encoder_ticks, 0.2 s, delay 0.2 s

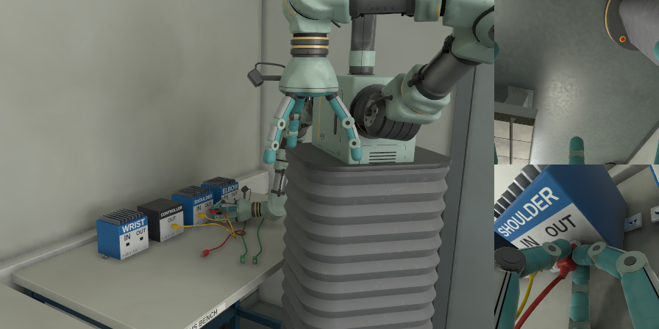R joints 0 66 -77 77 81 92 118, 326 -601 46, 94 -34 -9, -20 -30 -93, 6, tips 0 -15 146, 4 2 142, -9 10 146. L joints 8 121 9 119 -90 109 -95, 299 413 484, 0 0 -100, 0 -100 0, 142, tips 0 82 147, 71 -41 147, -71 -41 147. Torso joints 488. Base. Camera 537 1131 627, -19 -96 -22, -98 19 1
2044,2802,1172,2922,2965,3094,3392,6,0,-15,146,4,2,142,-9,10,146,2137,3421,2155,3404,1026,3286,962,142,0,82,147,71,-41,147,-71,-41,147,488,0,0,2048

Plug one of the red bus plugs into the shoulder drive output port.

2029,2817,1174,2973,2972,3099,3333,14,0,-18,146,8,4,143,-12,11,146,2142,3420,2152,3406,1025,3288,961,142,0,82,147,71,-41,147,-71,-41,147,488,0,0,2048
